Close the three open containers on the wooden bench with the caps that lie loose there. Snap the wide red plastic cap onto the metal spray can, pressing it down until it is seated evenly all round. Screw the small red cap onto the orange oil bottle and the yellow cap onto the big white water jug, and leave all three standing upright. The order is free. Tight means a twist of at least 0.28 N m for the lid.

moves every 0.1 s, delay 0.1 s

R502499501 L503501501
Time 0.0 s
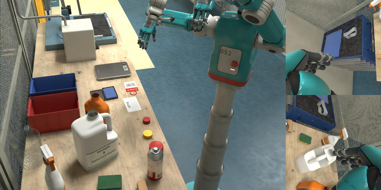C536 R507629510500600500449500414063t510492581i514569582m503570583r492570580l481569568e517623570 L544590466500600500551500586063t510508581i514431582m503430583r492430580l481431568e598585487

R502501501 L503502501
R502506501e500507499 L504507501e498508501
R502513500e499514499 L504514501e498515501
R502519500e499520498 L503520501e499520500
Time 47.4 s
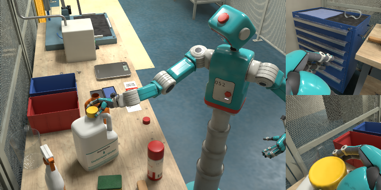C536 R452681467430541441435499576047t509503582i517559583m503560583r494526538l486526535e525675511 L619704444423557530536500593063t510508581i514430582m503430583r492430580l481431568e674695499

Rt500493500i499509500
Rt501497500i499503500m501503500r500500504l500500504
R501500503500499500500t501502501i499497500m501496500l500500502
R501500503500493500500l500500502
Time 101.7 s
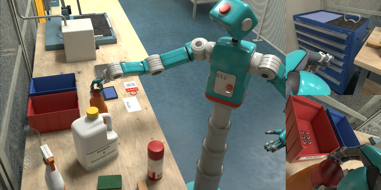C536 R448691514483598488421494561032t509510582i516551583m503553583r493527538l486527534e514667535 L618695444423557530536500593063t510508581i514430582m503430583r492430580l481431568e670690499

R504480502
R505483502
R504489501t502531488
R503493501500500500500
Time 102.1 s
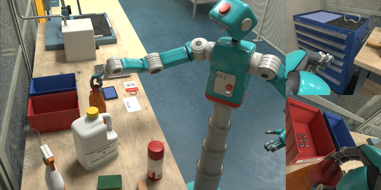C536 R448685514483598488421494561032t512510582i516551583m503552583r493528537l486528534e514665535 L619695444423557530536500593063t510508581i514430582m503430583r492430580l481431568e670690499

hold
R503497501
hold
Rt502531488
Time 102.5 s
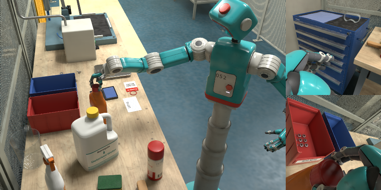C536 R448685514483598488421494561032t511510582i516551583m503552583r493528537l486528534e514665535 L618695444423557530536500593063t510508581i514430582m503430583r492430580l481431568e670690499

hold
hold
hold
hold
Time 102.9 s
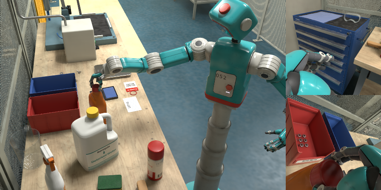C536 R448685514483598488421494561032t510510582i516551583m503552583r493528537l486528534e514665535 L618695444423557530536500593063t510508581i514430582m503430583r492430580l481431568e670690499

hold
hold
hold
Lt500502499i500497498m500499499
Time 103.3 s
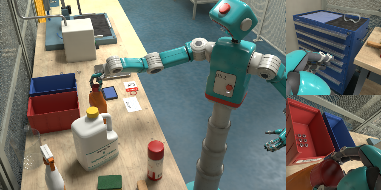C536 R448685514483598488421494561032t510510582i516551583m503552583r493528537l486528534e514665535 L618695444423557530536500593063t510508581i514430582m503430583r492430580l481431568e670690499

Lt500508496i500491495m500494497r500497498l500499499
Lt499513493i500486492m500487493r500490495l500495497
Lt500514490i500485489m500486491r500487493l499490492
Lt500510492i500490492r500488492l498488489
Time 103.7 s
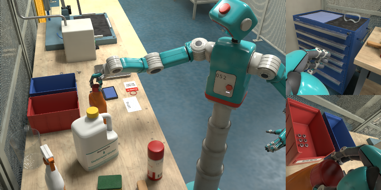C536 R448685514483598488421494561032t510510582i516551583m503552583r493528537l486528534e514665535 L618695444423557530536500593063t510519575i514418575m503419577r492421576l481428565e670690499

Lm500493494l498489489
Lt500502497r500494495
hold
hold
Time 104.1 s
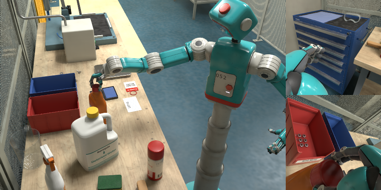C536 R448685514483598488421494561032t510510582i516551583m503552583r493528537l486528534e514665535 L618695444423557530536500593063t510524570i514413570m503413571r492413569l479417555e670690499

Rt502531488i499485496 Lr500499499
L501500501t500498502i500504503m500504503r500504503l501503503
R502494502 L497501502t500497503i500502501m500501500r500504503
R502491503 L492502503500501501500t500488508i500506504m500504501
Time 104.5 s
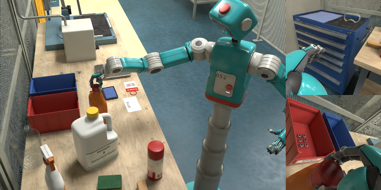C536 R448684514483598488421494561032t508510582i516551583m503553583r493528537l486528534e514665535 L618696444423557530536500593063t510523571i514415572m503414572r492415571l480419557e670690499

R504486501500499500500 L484504505501501502500t500497503i500501501m500501501
R508481499500498500500 L477507507501501503500t500488507i500507504m500504503
R515479496500496500500t506531489m500483494 L471508508501502504500t500505497i500499500m500500502
R523478493500494500500 L467508509501502504500t500496502i500504502m500502501
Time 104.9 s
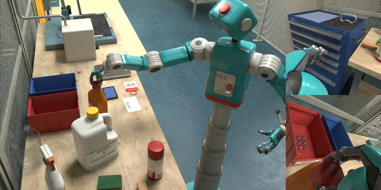C536 R450679513484598488419494559032t507510582i517550583m504553583r493528537l486528534e513664535 L607698447422554532538500593063t510514577i514420575m503417574r492416572l480420557e667693498

R532480489500491500500 L465509510502502504500t500507496i500497499m500499500
R539482485500489500500e501508509 L465509510502502504500i500498499
R543485482500487500500e501507505 L464508510501502504500
R545489479500486500500e503509501 L464508510501502504500
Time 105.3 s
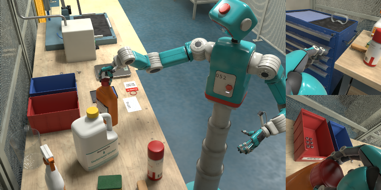C536 R465672507485598485411493545032t509510582i517550583m504553583r493528537l486528534e514668539 L591702451420549536541500591063t510520574i514417574m503416574r492416572l480420557e660698496

R545493477499485500500e499498507 L464509510502502504500
R545496476499485500500e496488512 L465509510502502504500
R545499477500485499500e495483508 L465509510502502504500
R545502477500485499500e497486500 L465509510502502504500
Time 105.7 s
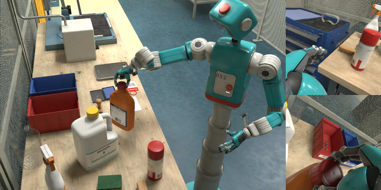C536 R483671496488598482403493525032t509510582i517550583m504553583r493528537l486528534e513665543 L575706455419543540544500590063t510521573i514417573m503416574r492416572l480420557e649704495

R544504477500486499500e499492493 L465508510502502504500
R543506477500487499500e499494490 L465508510502502504500
R537510480500488500500e500496489 L464509510501502504500e473504494
R529514484499490500500t505531488i497485496m500484494e500498491 L464508510501502504500e478500488
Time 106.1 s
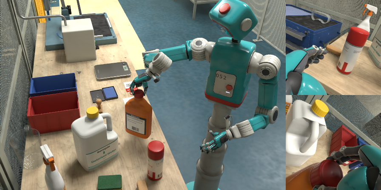C536 R500676486492598481400493506032t509510582i517550583m504553583r493528537l486528534e512662540 L559710459418537543547500589063t510521573i514417573m503416574r492416572l480420557e637706495

R521518488499493499500e501500495 L465508510502502504500e479497485
R515520493500496499500e501504496 L464508510502502504500e477496484
R509519497500498500500e502507498 L464508510502502504500e475494483
R505516499e501507500 L466509510502502504500e473493486
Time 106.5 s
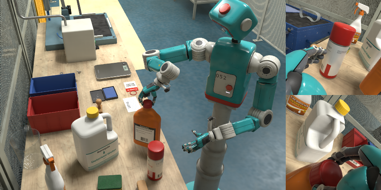C536 R506685482495598480400494498032t511510582i515551583m504552583r493528537l486528534e513664539 L543714464417531547549500587063t510521573i514417573m503416574r492416572l480420557e628705489

R503511501 L470508509502501503500e472493490
R502506501 L474506508501501502500e474492492
L482504506501501502500e480492492
L490502504e486494494
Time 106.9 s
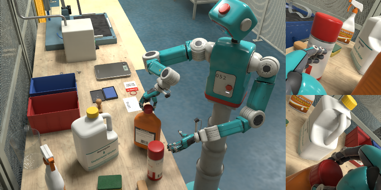C536 R506689482495598480400494498032t511510582i515551583m504552583r493528537l486528534e513666540 L531717467417527549551500586063t510521573i514417573m503416574r492416572l480420557e618702486

L497500502e492496496
Rt502531488 Le495498498
hold
hold
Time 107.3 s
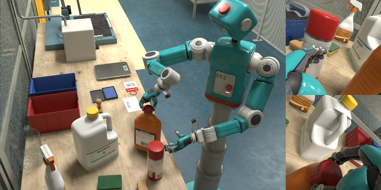C536 R506689482495598480400494498032t511510582i515551583m504552583r493528537l486528534e513666540 L529717467417526549551500586063t510521573i514417573m503416574r492416572l480420557e617702485

hold
hold
R502499501 L502498501
R502500501500500499500
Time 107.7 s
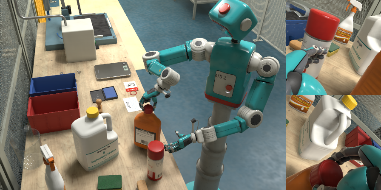C536 R506690482495598480400494498032t510510582i515551583m504552583r493528537l486528534e513666540 L529717467417526549551500586063t510521573i514417573m503416574r492416572l480420557e617702485

R502502501 L502498501
R502503501t502531488
R503502501
R502501501
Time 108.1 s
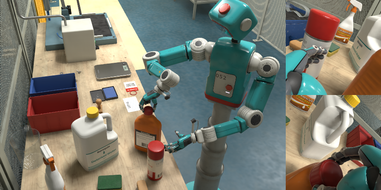C536 R507691482495598480400495498032t510510582i515551583m504552583r493528537l486528534e513666540 L529717467417526549551500586063t510521573i514417573m503416574r492416572l480420557e617702485

hold
hold
L496499503500501500500t500498501i500502501m500502501r500502501l501501502
L491499506t500493504i500504502
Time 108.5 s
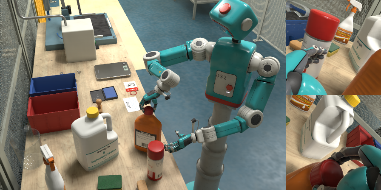C536 R507692482495598480400495498032t510510582i515551583m504552582r493528537l486528534e513666540 L529717467417526550552500586063t510521573i514417574m503416574r492416572l480420557e616701485

L484498510500503500500t500499501i500502501r500502501
L478498514500504500500t500491505i500504502m500503501l500501501e476488495
Rt501531489i499486497 L475498515500504500500t501480507i500510504m500506502e472486499
R502500501 L476498515500503500500t500502499i500498499m500499500e471487507
